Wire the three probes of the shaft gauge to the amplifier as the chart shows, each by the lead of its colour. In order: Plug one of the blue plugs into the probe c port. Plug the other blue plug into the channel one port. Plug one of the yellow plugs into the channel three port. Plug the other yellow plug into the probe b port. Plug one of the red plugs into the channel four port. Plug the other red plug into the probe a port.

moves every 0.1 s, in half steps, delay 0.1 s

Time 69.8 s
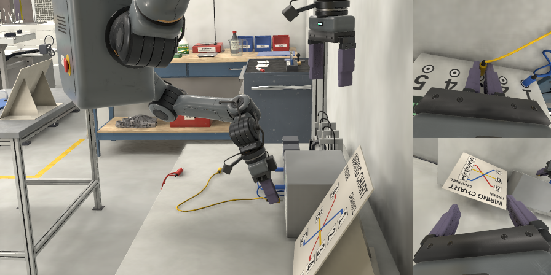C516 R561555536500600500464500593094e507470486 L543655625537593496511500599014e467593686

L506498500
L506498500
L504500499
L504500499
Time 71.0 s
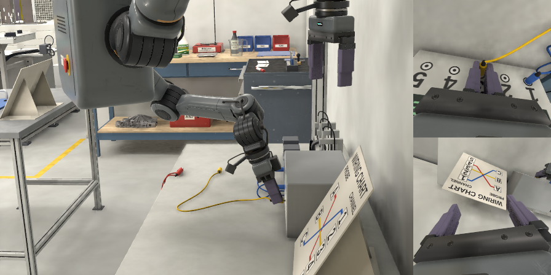C516 R561555537500600500464500593094e507470486 L546655625536593496512500599014e469593684

L513500499
L514500497
L514500497e509494501
L516500496
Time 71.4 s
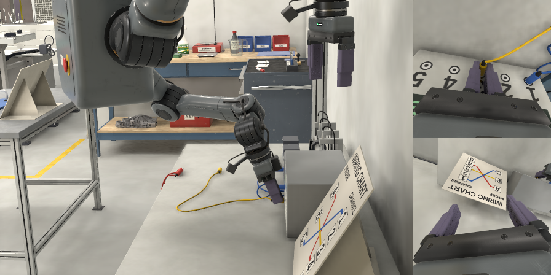C516 R561556537500600500464500593094e507470486 L546655625536593496511500599014e470592684

L514498497
L514498497
L516498496
L517498495
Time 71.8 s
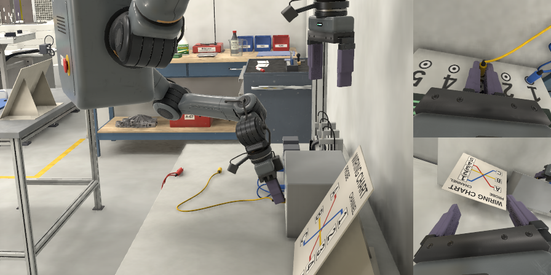C516 R561556537500600500464500593094e506470486 L547655625536593496512500599014e471592684

L506498498499500498500
hold
hold
hold
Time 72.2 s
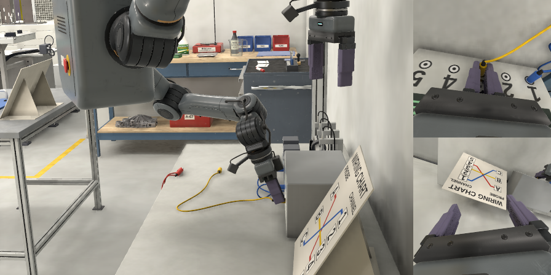C516 R561555536500600500464500593094e506470486 L547655625536593496512500599014e471592684

hold
hold
L501498497
L497498497
L495498498499500498500
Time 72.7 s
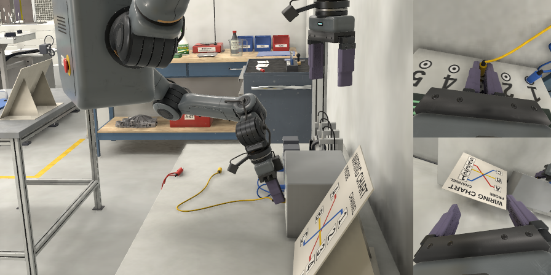C516 R561555536500600500464500593094e506470486 L547655625536593496512500599014e470592684

hold
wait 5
L497498499500500500515
L497498499500500500513
hold
